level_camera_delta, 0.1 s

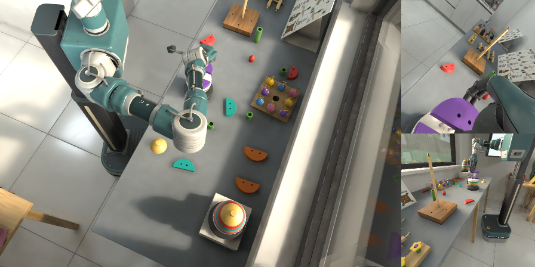R 46 1073 754, 3 100 7, 39 -7 92, 47, tips 15 15 124, 23 77 125, 6 78 125, -10 43 56, -22 42 51. Base. Camera 2061, 3 93 38, 100 -4 0

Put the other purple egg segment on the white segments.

R500502501500500500486t501514498i499492499m501492498r500500500l500500500 B500500500
